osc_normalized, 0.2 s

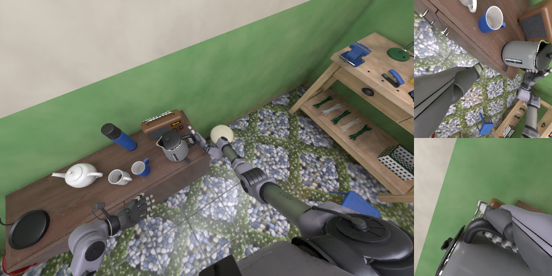R 577 -23 950, 21 96 16, 98 -20 -5, 0, tips 65 96 79, 21 37 77, 5 36 72, -11 35 66, -26 33 57. L 299 190 1055, -1 -99 -15, -24 -14 96, 28, tips 56 -104 74, 30 -140 101, 5 -153 102, -20 -144 98, -45 -123 84. Base. Head -23 66. Camera 215 -23 1702, 38 -16 -91, -39 -92 0

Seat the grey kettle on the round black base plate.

[0.001, -0.001, 0.095, 0.000, 0.000, 0.000, 1.00, 0.004, -0.006, -0.001, 0.000, 0.000, 0.000, 0.000, 0.000, 0.000, 0.002, -0.006, -0.013, 0.000, -0.001, -0.006, 0.000, 0.000, 0.000, 0.000, 0.000, 0.000, 0.41, 0.000, 0.000, 0.000, 0.000, 0.000, 0.000, 0.000, 0.000, 0.000, 0.000, 0.000, 0.000, 0.000, 0.000, 0.000, 0.000, 0.000, 0.000, 0.000, 0.000]
